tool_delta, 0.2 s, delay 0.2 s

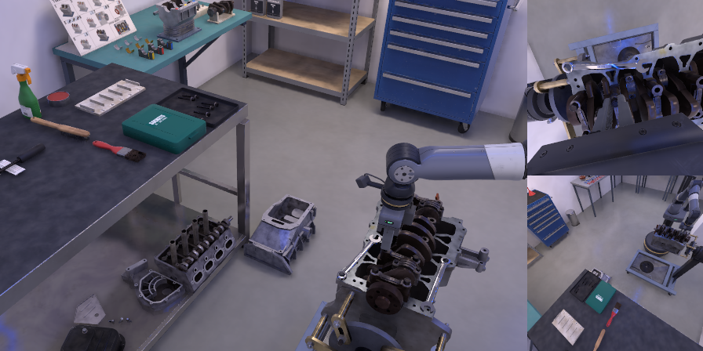R 302 838 879, 1 100 0, 38 0 92, 13. Base. Camera 1864, 1 60 80, 100 -2 0

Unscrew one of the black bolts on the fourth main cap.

R500500500500500502515
